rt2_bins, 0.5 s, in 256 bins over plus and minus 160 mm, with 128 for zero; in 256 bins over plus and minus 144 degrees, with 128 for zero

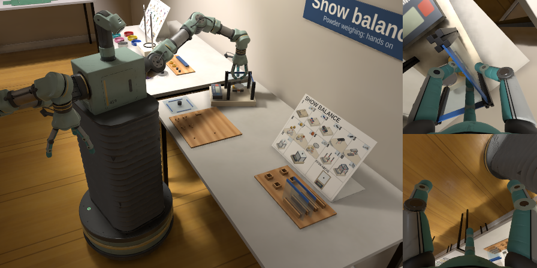R 338 -328 273, 0 0 -100, 0 100 0, 142, tips 0 -82 147, 71 41 147, -71 41 147. L 76 793 112, -3 4 -100, -79 61 5, 22, tips 0 19 147, 16 -9 146, -16 -10 146. Base. Camera 1383 -628 1029, -62 54 -58, 64 76 2

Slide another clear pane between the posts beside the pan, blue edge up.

0 128 128 128 128 128 128 0 128 128 128 128 128 128 128 128 128 130 125 169 128 128 128 216 128 128 128 128 128 128 128 128 128 128 128 128
